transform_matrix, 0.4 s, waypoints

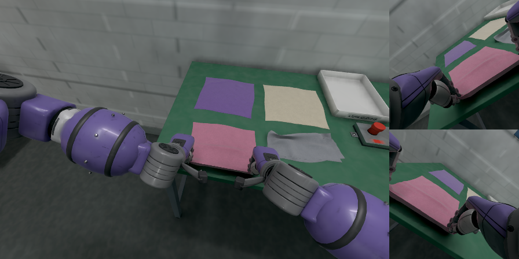R 419 -106 53, 11 1 -99, 99 0 11, 0, tips 16 43 125, 24 48 125, 7 49 126, -10 43 56. L 416 99 53, 12 0 -99, -99 -1 -12, 0, tips 16 -42 124, 24 -48 125, 6 -47 125, -10 -43 55. Base. Head 12 50. Camera 140 16 540, 63 13 -77, 21 -98 0
right matrix: -0.004 0.994 0.112 0.419 1.000 0.004 0.005 -0.106 0.005 0.112 -0.994 0.053; gripper: 0.000; thumb: 0.016 0.043 0.125; index: 0.024 0.048 0.125; middle: 0.007 0.049 0.126; ring: -0.010 0.043 0.056
left matrix: 0.008 -0.993 0.115 0.416 -1.000 -0.008 0.000 0.099 0.001 -0.115 -0.993 0.053; gripper: 0.000; thumb: 0.016 -0.042 0.124; index: 0.024 -0.048 0.125; middle: 0.006 -0.047 0.125; ring: -0.010 -0.043 0.055
base: 0.000 0.000 0.000
head: 0.209 0.874

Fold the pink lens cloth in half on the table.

right matrix: -0.003 0.997 0.074 0.448 1.000 0.003 0.003 -0.105 0.002 0.074 -0.997 0.080; thumb: 0.022 0.088 0.097; index: 0.016 0.026 0.113; middle: 0.002 0.025 0.109; ring: -0.010 0.042 0.056
left matrix: 0.008 -0.997 0.070 0.445 -1.000 -0.008 -0.001 0.099 0.001 -0.070 -0.998 0.079; thumb: 0.022 -0.085 0.096; index: 0.016 -0.026 0.113; middle: 0.003 -0.026 0.110; ring: -0.010 -0.042 0.056
